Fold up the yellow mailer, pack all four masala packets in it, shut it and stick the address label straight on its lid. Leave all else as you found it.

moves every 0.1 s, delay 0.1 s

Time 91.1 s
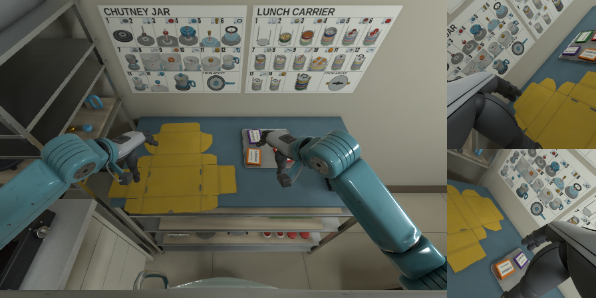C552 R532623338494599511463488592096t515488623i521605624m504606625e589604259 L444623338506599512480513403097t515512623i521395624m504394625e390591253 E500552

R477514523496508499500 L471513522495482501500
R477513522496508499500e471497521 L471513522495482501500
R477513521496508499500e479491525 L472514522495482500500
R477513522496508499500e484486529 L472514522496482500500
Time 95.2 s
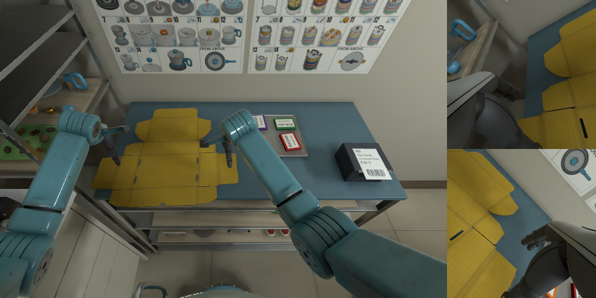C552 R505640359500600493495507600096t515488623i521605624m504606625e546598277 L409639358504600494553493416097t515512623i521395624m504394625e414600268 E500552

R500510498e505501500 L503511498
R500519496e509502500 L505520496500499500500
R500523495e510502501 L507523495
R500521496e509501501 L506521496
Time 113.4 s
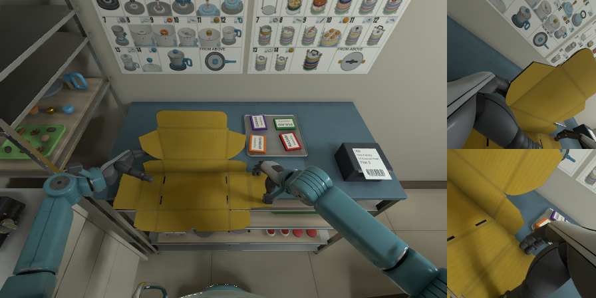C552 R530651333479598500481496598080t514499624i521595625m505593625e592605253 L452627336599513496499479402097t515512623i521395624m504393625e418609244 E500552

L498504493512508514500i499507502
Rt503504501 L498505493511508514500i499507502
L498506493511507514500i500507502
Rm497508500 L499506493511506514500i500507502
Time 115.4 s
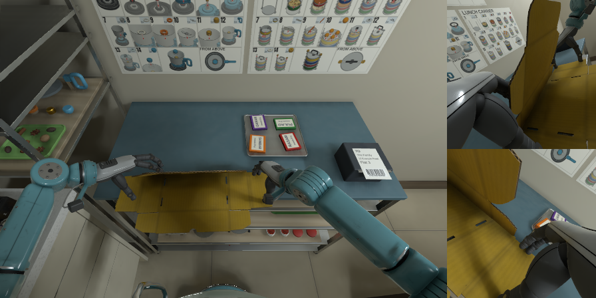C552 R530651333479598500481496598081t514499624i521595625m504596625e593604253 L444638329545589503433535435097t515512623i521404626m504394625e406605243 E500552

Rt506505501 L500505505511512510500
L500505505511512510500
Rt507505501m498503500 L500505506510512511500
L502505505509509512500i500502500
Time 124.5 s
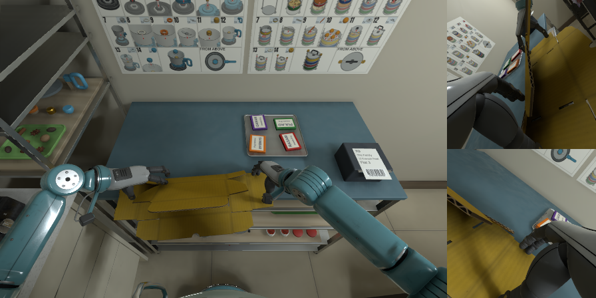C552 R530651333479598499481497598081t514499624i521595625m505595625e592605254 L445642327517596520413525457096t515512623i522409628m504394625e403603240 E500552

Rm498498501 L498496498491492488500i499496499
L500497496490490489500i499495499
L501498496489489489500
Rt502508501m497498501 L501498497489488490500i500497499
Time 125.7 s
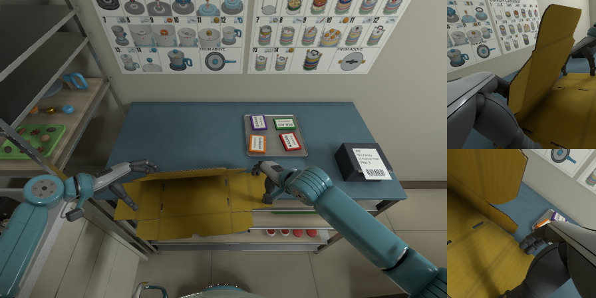C552 R530651333479598500481496598081t514499624i521595625m505594626e592605253 L446636322559581498457530415097t515512623i521403627m504394625e407605233 E500552

Rt503508501m497498500 L504497502488489490500
L505496502488489491500i500499500
Rt504508501 L506495503489490490500
L505496503489491489500i500499500
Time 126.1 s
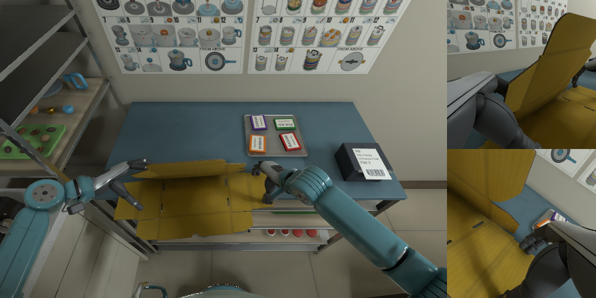C552 R530651333479598499480497598081t514499624i521595625m504594625e593604253 L448634322571570496476520405097t515512623i521403626m504394625e409607231 E500552

L504497505489493488500i500500499
L502498506490495486500i500499499
L501497507491496484500i500496499
Rm497499501 L501497508490496484500i500493499
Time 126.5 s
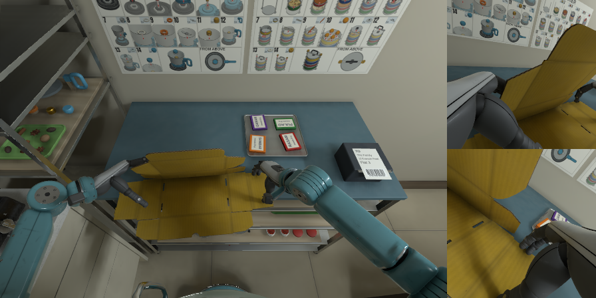C552 R530651333479598499480497598080t515499624i521595625m504594625e593604254 L450632324583555495489508401097t515512623i521402626m504394625e411608232 E500552

L502496509490495485500i500494499
Rm497499502 L502496509490494486500
L502496508489494487500
Rm498499502 L501496509489493487500
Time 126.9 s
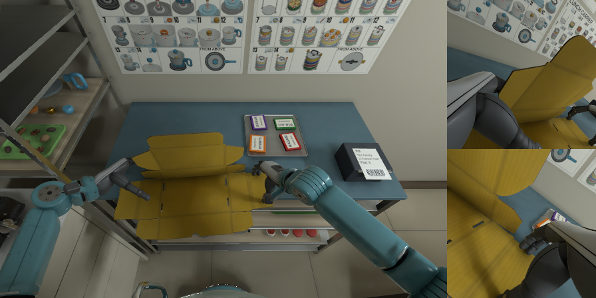C552 R530651333479598499480497598080t515499624i521595625m504594625e593604254 L451629327594534495496495400097t515512623i521394624m504394625e414609235 E500552

Rt503508501 L501497510489493486500
L502498510489493486500
Rm498499501 L502499512489493488500
L502499515487493490500
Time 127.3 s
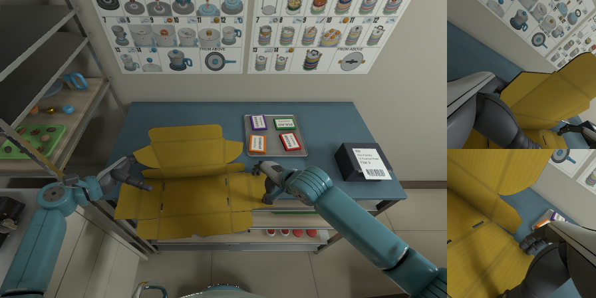C552 R530651333479598500480496598080t515499624i521595625m504594626e593604253 L452627331599514501503479402097t515512623i521395624m504394625e417610236 E500552

L501499519485494491500
L500500520484494492500
L500501520484494492500
L500502520484494492500
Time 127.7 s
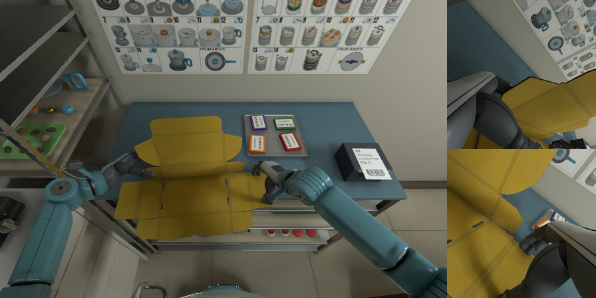C552 R530651333479598500481496598080t515499624i521595625m504594626e593605253 L452626338600500509508458410097t515512623i521395624m504394625e417610240 E500552

L500503516488495494500
Rm499499500
Rt503509501
hold
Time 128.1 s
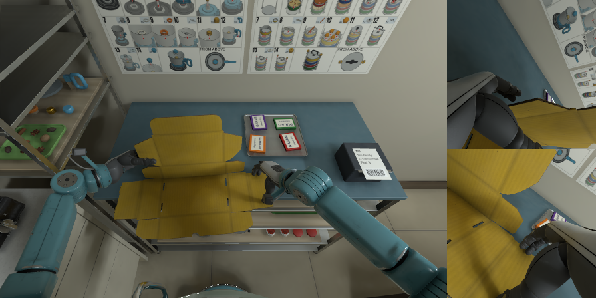C552 R530651333479598500481496598080t515499624i521595625m504594625e593605253 L452626344599493515509443418097t515512623i521395624m504394625e417609245 E500552

hold
Rm498499501e492505492
R501513498e481512485 Le504501500
Re471516479
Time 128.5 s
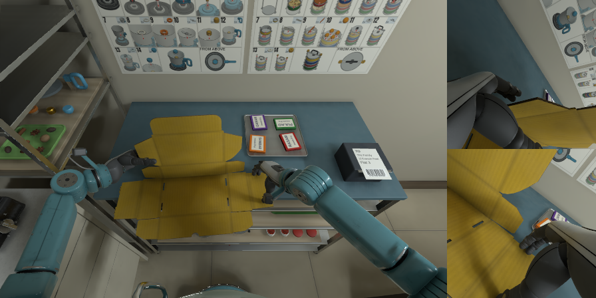C552 R530651333479598499481497598080t516499624i521595625m504594625e592605253 L452626344599494516509443418097t515512623i521395624m504394625e417609244 E500552

Re466517478
Re463514479
R501513498m498499502e461512480
Rt502508501e459509482
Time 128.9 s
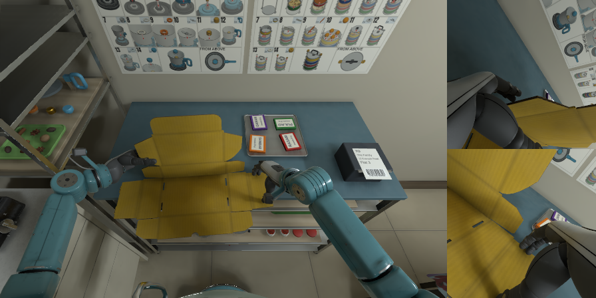C552 R530651333479598499481497598080t516499624i521595625m504594625e579611246 L452626344599493516509443418097t515512623i521395624m504394625e418609245 E500552

Rm498500502e461507485
hold
hold
Rt501509501e495500497
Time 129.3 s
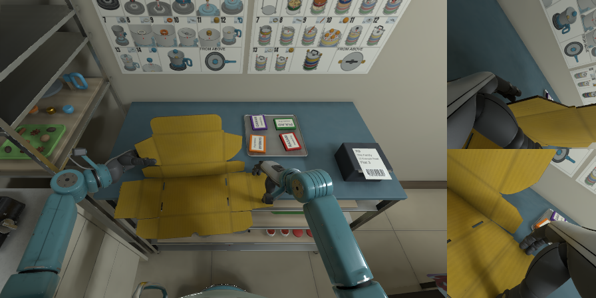C552 R530651333479598500481496598080t516499624i521595625m504594626e566613241 L452626344599494516509443418097t515512623i521395624m504394625e418609245 E500552

hold
hold
L493501502500493500500t500496501i500504501m500504500
L485501502500486500500i500505501m500505500
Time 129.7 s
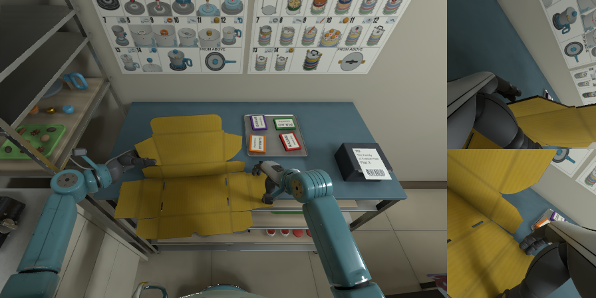C552 R530651333479598500481496598080t516499624i521595625m504594626e565614241 L452626344599494516509443418097t515512623i521395624m504394625e418609245 E500552

L481500501500483500500t500495501i500505501
Rt500509501m498501500 L481500501500482499500i500497499m500499500
L482500502500482499500t500488502i501500500m500502500
L483500501500484501500t500499500i501494498
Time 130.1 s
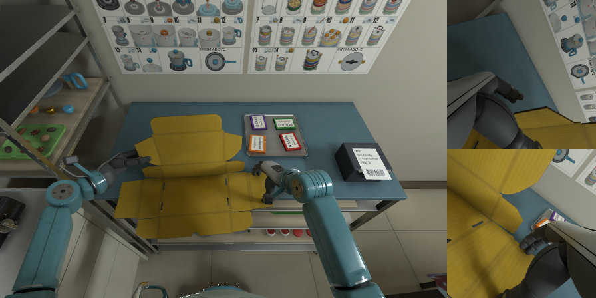C552 R530651333479598500481496598080t516499624i521595625m504594626e565613241 L444626345592493537527443422091t516507624i521404627m504398625e421611236 E500552

Rt500509501 L488499495502494505500t500496501i500496499m500501500
L494499488505504510500t500487501i500504500m500505500
L497499485506509513500t500503500i500498499m500501500
L497499485506509514500t500496500i500501500m500503500
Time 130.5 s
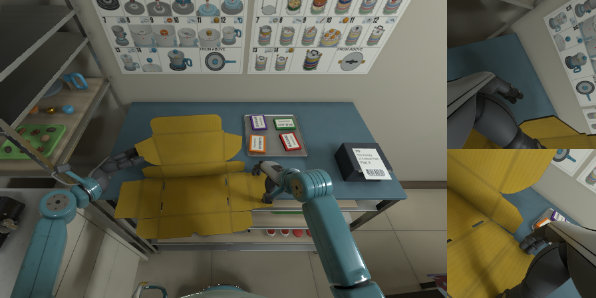C552 R530651333479598499481497598080t516500624i521595625m504595625e565613241 L439626342588498547539449424084t515500626i521402627m504400625e421611230 E500552

L497499484505510514500t500510498i500495498m500499500
L497498484505510514500
L497498484506510513500i500498499
L497499485506509513500
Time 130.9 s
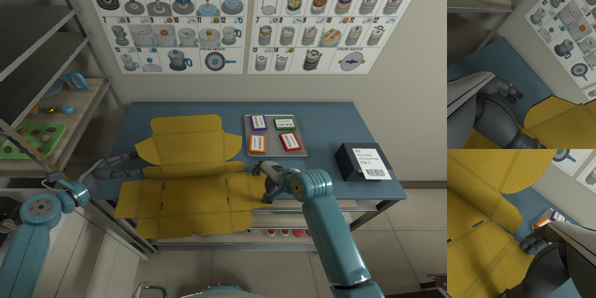C552 R530651333479598499481497598080t516500624i521595625m504595625e565613241 L438625334593514534537464415087t515503625i521402626m504401625e415609226 E500552

Rt499509501m498500501 L498499485506509513500
Rm498500502 L498498485506510513500
L498498484505510513500
L499499485505510514500
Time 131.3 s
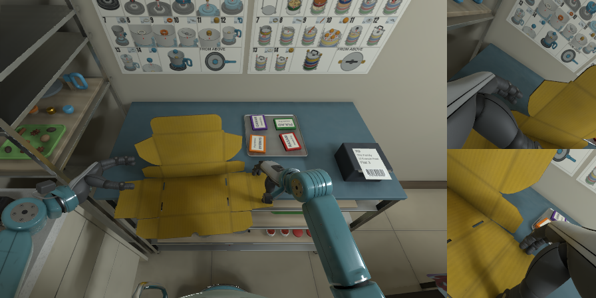C552 R530651333479598499481497598080t516500625i521595625m504595625e565613241 L436625327593530524530479407090t515505624i521401625m504401625e410606222 E500552

L503502491506510514500
L507503498506510514500
Rt499508501 L509504501506510515500
L509504501506510515500
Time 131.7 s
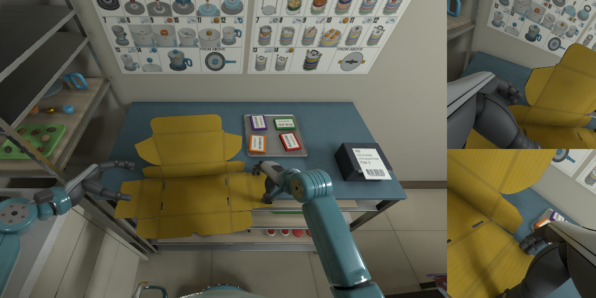C552 R530651333479598500481496598080t515500625i521595625m504594626e565613241 L437626322587547514520492402090t515505624i521401625m504401625e406604220 E500552

L510504501506510515500
L510504501506511515500
L510504501506511515500
L510505500506510515500
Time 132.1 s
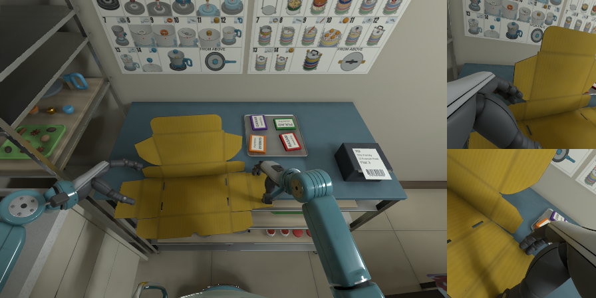C552 R530651333479598500481496598080t515500625i521595625m504594626e565613241 L441628321576565506505504400090t515505624i521401625m504401625e403602223 E500552

Rt499508500m498501500 L510505500507510514500
L510504500507510514500
Rt498507500 L509504500506510515500
L510505500506510515500
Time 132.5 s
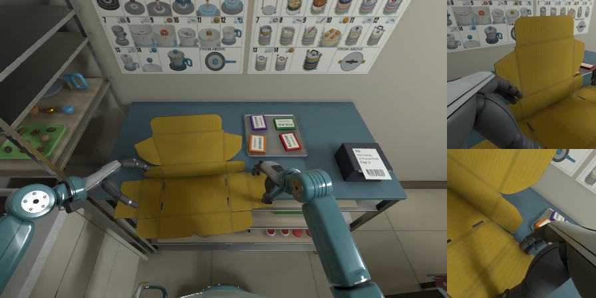C552 R530651333479598500481497598080t515500624i521595625m504595625e565613241 L444630321561579503488513402090t515505624i521401625m504401625e401601225 E500552

L510505500506510515500
L510505500506510515500
L510505500506511514500
L510505501506512513500
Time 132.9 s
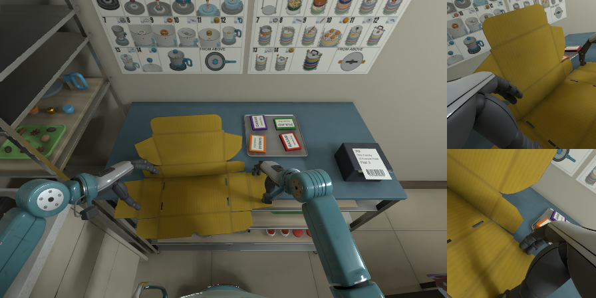C552 R530651333479598499481497598080t515499624i521595625m504595625e565613241 L447633320542591503470517406090t515505624i521401625m504401625e399601228 E500552

L509505502505514511500
Rt499508501m498501501 L509505504503516508500e496498518
L509505505502517507500
Rm498500502 L509505505503518507500
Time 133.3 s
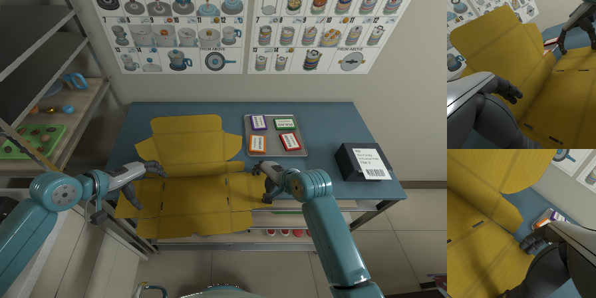C552 R530651333479598499481497598080t515499624i521595625m504595625e565613241 L451635321527596503449518416090t515505624i521401625m504401625e397600234 E500552

L509505505503518507500
L510505505503518506500
Rt499509501 L510505505503517506500
L509505505503517507500
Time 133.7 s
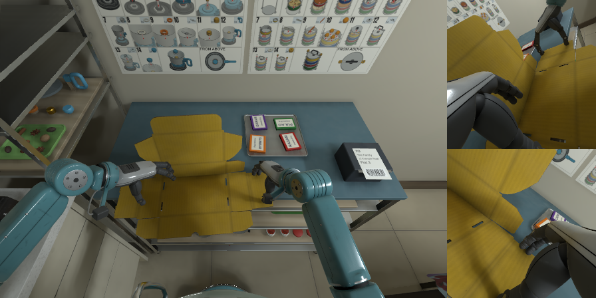C552 R530651333479598500481496598080t515499624i521595625m504594625e565614241 L454637322518598502427515433090t515505624i521401625m504401625e396598243 E500552

Rm498501501 L509505505503517507500
L509505504503518507500
L510505504503518507500
L510505505503517507500
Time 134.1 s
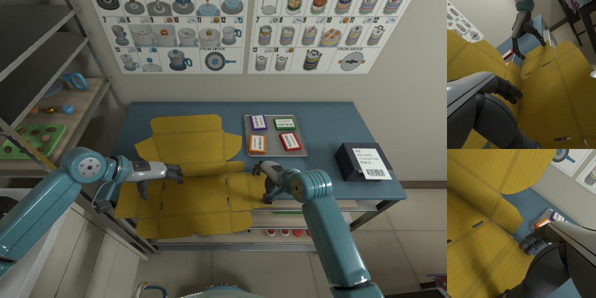C552 R530651333479598500481496598080t515500624i521595625m504594626e565614241 L458639324508600503411509455090t515505624i521401625m504401625e397597252 E500552

L509506505503517507500
L511508505502516506500
Rm499501501 L519518510501511504500
L526529514501505502500
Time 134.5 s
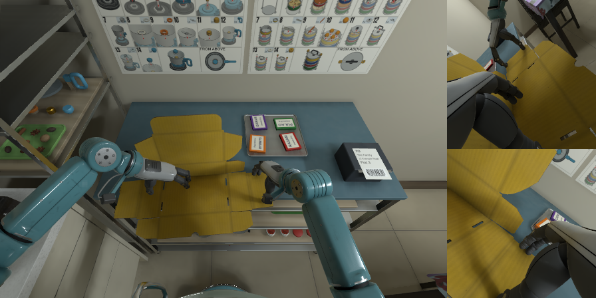C552 R530651333479598500481496598080t515500624i521595625m504594625e565614241 L461641325499600507402501479090t515505624i521401625m504401625e401596260 E500552

L520528511
L509520505
L502515502
L500514501
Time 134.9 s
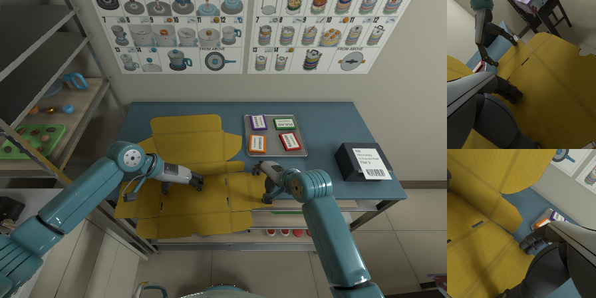C552 R530651333479598500482496598080t515500624i521595625m504594625e565613241 L469651329498600508401499484090t515505624i521401625m504401625e409599265 E500552

L499513500
Lm500497501
hold
Rt499507501m498499501 Lm499496501
R501512499t499506500i500495500m499498500 Li500499500
R501503499t500508500i500490501m500492500e507499500 L498512500m499495501
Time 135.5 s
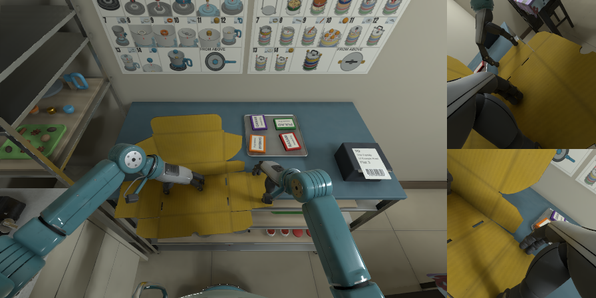C551 R530651333479598500482496598079t515501625i521595625m504595626e565614241 L470652330500600509401501484090t515506624i521402625m505403625e410600265 E500552

R501492499t500511500i500486501m500488500e515498503 L498511500m499494501
R500481500t500510500i500487500e518498507 L497509501498501503500t499498501i500498500
R501475499501499500500t500510500i500489500m500489500e519497506 L499508501m498493501
R509481491506496500500t500509500i500495500m500488500e525497490 L507508502499500502500
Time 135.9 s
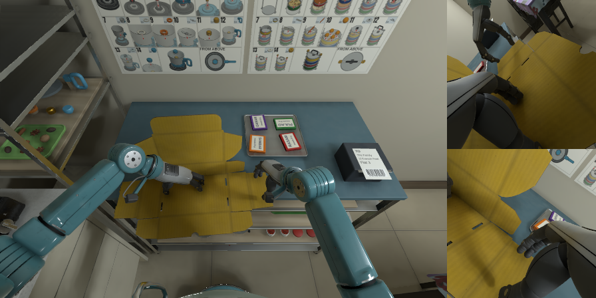C552 R530647332480598499482498598058t515510625i521581626m504585626e569613242 L469652330500600508401501485090t516506624i521401626m505402625e409599265 E500552

R517489482512492501500t500509500i500495500m500489500 L516508503499501502500m498493501
R522493476515490501500t500505499i500494499m500498499 L522508503
R523494475515489500500t501521495i499482496m500494498 L523508502499501503500t500496501i500502500m500498500
R522495476515490500500t500501500i500499500m500498500 L523508502499501502500t500491502i500506501m501501500
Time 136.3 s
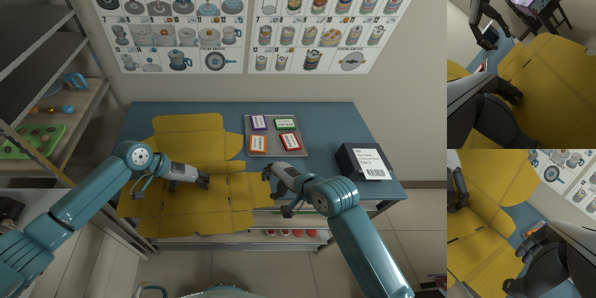C552 R536641325479597511472483595038t515520625i521573625m504574625e582611232 L475652331500600508401501486091t515507625i521400626m503403625e413600267 E500552

R521495476516490501500t501509498i500495499m500495499 L523508502499502502500t501486502i500509501m501502500
R522494476516490501500t499491502i500508502m500500501 L523508501t501490502i500504501m501501501
R521495477515489500500 L523509501499502503500t501495500
R517497477515490501500i500505501 L524510502t500501499i500491499m500499500
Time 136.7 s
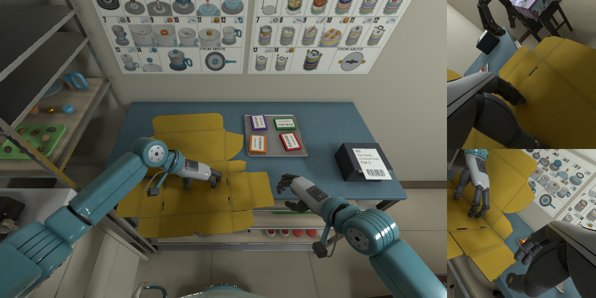C552 R545638315476592530459462583025t516529623i521567624m504570624e600601217 L484651333501600508401502488073t515497626i521415627m504405625e420600271 E500552

R510500477515490503500 L523511502499501503500t500503499i501490499m500498500
R497507476514490506500 L522511502499501503500t500505499i501488498
R486513476513490508500 L523510502499502503500m500498500
R481515477513491508500 L523510503t500507499i501483498m500498500
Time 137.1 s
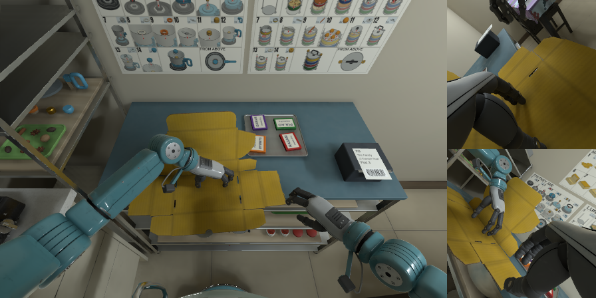C552 R548637305466583545450444566035t515522624i521572625m504571625e617586215 L493651335501600508400502491076t515499626i520415627m504403626e427600275 E500552

R480515476513491509500 L521510502500501503500i501483497
R479515475513490509500 L513509500i501483496
R481514477512490508500 Li501488497m500499500
R487509486508494505500 Lt500499500i501500500m500494500
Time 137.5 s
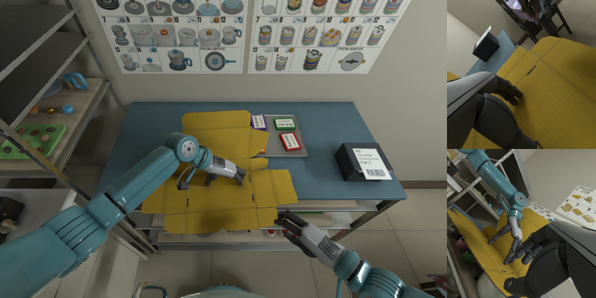C552 R539643295450568554450426546035t515522624i521572625m504571625e619586221 L501652336501600508400501493091t515507624i521398624m504406625e434599277 E500552

R495503495 Li500506502m500492501
R500500500500499501500 Lm500491501
Lt500498500i499504501m500491501
Lm500490500
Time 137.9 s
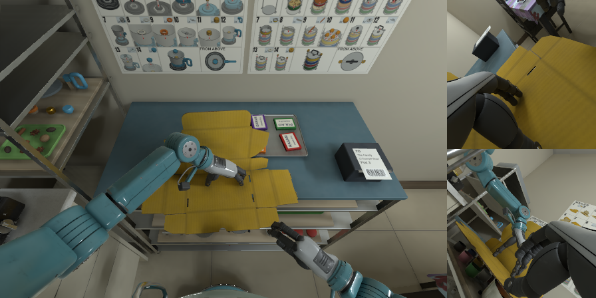C552 R536645291444561556452421538035t515522624i521572625m504571625e617588223 L502652336500600509400501493090t515507624i522399625m504406625e434599277 E500552

Lm500489500
Lm499488500
R500501501 Lm500489501
R500501502 Lt500498501i500502501
